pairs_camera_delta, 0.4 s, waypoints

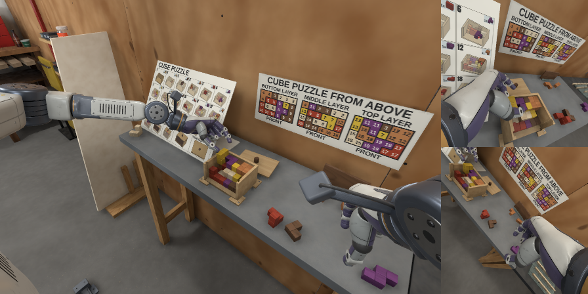R 203 146 349, 1 81 59, 35 -55 76, 32, tips 15 15 125, 15 79 126, 7 44 74, -10 40 66, -21 39 60. L 6 -10 699, 65 75 -12, -63 45 -63, 30, tips 15 -16 125, 15 -78 125, 6 -44 72, -10 -40 63, -22 -39 58. Camera 516, 0 -81 -59

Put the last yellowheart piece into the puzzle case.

R: position x=+0 y=+0 z=+0 grip=-1 thumb thumb_x=+0 thumb_y=+0 thumb_z=+0 index index_x=+0 index_y=+0 index_z=+0 middle middle_x=+0 middle_y=+0 middle_z=+0 ring ring_x=+0 ring_y=+0 ring_z=+0 little little_x=+0 little_y=+0 little_z=+0 | L: position x=+0 y=-5 z=-3 rotation rx=+0.0 ry=+0.0 rz=+0.1 grip=+1 thumb thumb_x=+0 thumb_y=+1 thumb_z=+0 index index_x=+0 index_y=-1 index_z=+0 middle middle_x=+0 middle_y=+0 middle_z=+2 ring ring_x=+0 ring_y=+0 ring_z=+2 little little_x=+1 little_y=+0 little_z=+2
